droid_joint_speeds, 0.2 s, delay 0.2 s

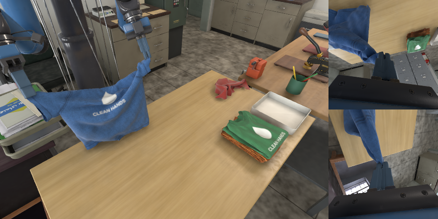R joints 20 -9 140 13 -100 64, 430 -290 332, 55 4 -84, 82 19 54, 3. L joints -26 -6 138 -15 -103 -4, 429 106 331, 52 3 -85, 32 92 23, 3. Torso joints 836. Base. Camera 998 -244 650, -59 45 -66, 60 80 0

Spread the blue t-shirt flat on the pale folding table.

[-0.06, 0.03, 0.02, -0.01, 0.11, 0.14, 0.96, 0.11, -0.01, 0.07, 0.05, 0.09, 0.58, 1.00, 0.000, 0.000, 0.000, 0.00]
